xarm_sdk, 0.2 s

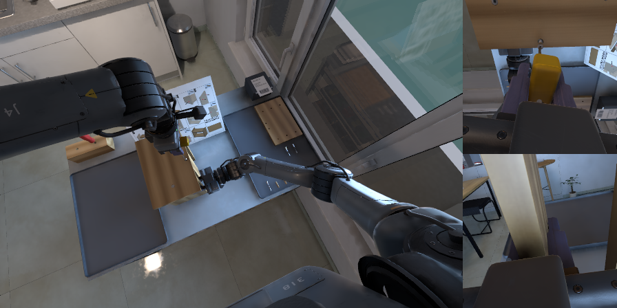R 389 90 191, 2 100 0, 100 -2 0, 20. L 459 36 439, 0 0 -100, 97 -24 0, 26. Base. Camera 209 -21 964, 30 -13 -94, -40 -92 0
right.set_servo_cartesian([389.4, 89.5, 191.2, -143.1, -89.8, 51.9])
right.set_gripper_position(183)
left.set_servo_cartesian([458.7, 36.3, 439.0, 180.0, 0.0, 76.1])
left.set_gripper_position(231)
base.move(0.0, 0.0, 0.0)

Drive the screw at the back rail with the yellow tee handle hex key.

right.set_servo_cartesian([388.6, 90.1, 191.4, -112.8, -89.7, 21.9])
right.set_gripper_position(4)
left.set_servo_cartesian([458.9, 36.7, 439.2, 180.0, 0.0, 102.3])
left.set_gripper_position(0)
base.move(0.1, 0.1, 0.0)
